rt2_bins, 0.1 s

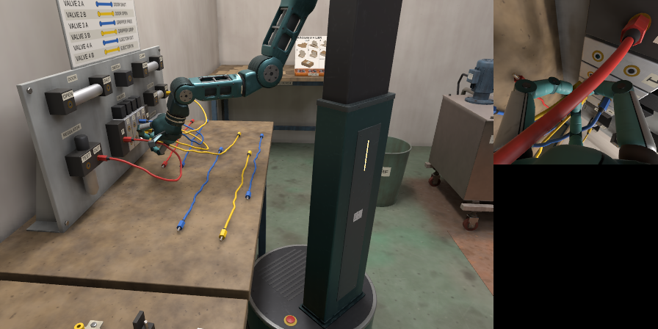R 345 463 902, 82 27 -51, 54 -5 84, 11, tips 0 -15 138, 9 5 135, -14 8 138. Base. Camera -690 864 1290, 71 -56 -42, -62 -78 -2

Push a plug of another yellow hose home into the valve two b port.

0 128 129 128 129 127 127 255 128 128 128 128 128 128 128 128 128 128 128 128
